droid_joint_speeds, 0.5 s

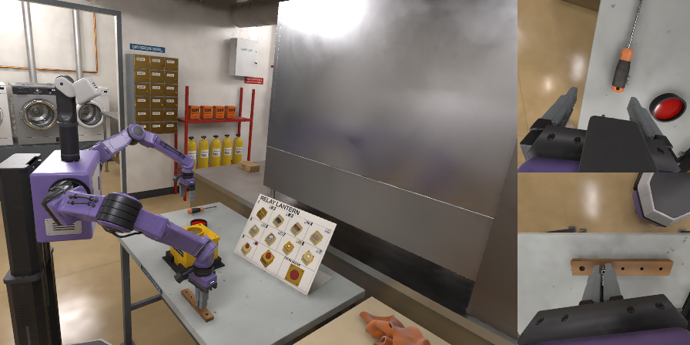R joints 118 54 31 100 -61 -62 18, 485 -352 34, 0 0 -100, -52 85 0, 8. L joints 124 45 9 69 -22 -65 32, 538 521 92, 0 0 -100, 41 -91 0, 94. Torso joints 743. Base. Camera 300 -1344 809, 32 90 -28, 95 -31 8

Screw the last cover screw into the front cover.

[0.19, 0.06, 0.27, 0.11, 0.21, -0.48, -1.00, 1.00, -0.01, 0.00, 0.01, -0.01, 0.01, 0.00, 0.00, 0.00, 0.001, 0.000, 0.000, 0.000]
